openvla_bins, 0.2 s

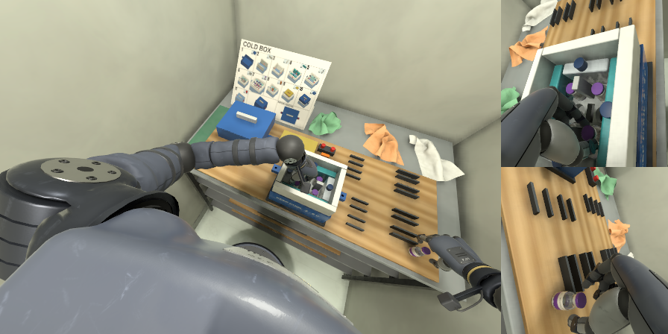R 548 260 552, 33 41 85, -19 -85 49, 27, tips 15 18 125, 15 76 125, 7 43 74, -10 41 66, -22 39 59. L 169 56 644, -19 51 84, -96 9 -27, 8, tips 15 -30 125, 15 -62 125, 7 -45 63, -10 -42 56, -22 -41 51. Base. Camera 684, 0 -50 -87

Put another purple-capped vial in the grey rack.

128 128 128 128 128 128 72 128 128 128 128 128 128 128 128 128 128 128 128 128 128 128 128 128 128 128 128 128 0 128 128 128 128 128 128 128 128 128 128 128 128 128 128 128 128 128 128
